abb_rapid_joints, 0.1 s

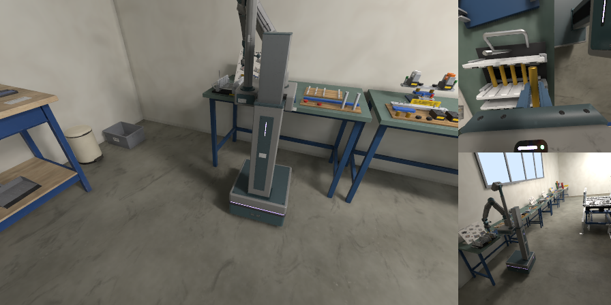R joints -93 33 -56 134 48 37 96, 309 254 161, 0 0 -100, -100 9 0, 15. Torso joints 611. Base. Camera -1295 -133 569, 78 26 -57, 31 -95 0
MoveAbsJ [-93.1,32.7,-55.6,133.6,47.8,36.7,95.6], vmax, fine, tool0;
g_MoveTo 15.3;
Set_torso [610.6];
Set_base [0.0,0.0,0.0];

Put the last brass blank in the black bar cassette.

MoveAbsJ [-88.8,36.0,-50.0,133.9,54.8,33.4,90.2], vmax, fine, tool0;
g_MoveTo 0.3;
Set_base [0.1,0.1,0.0];
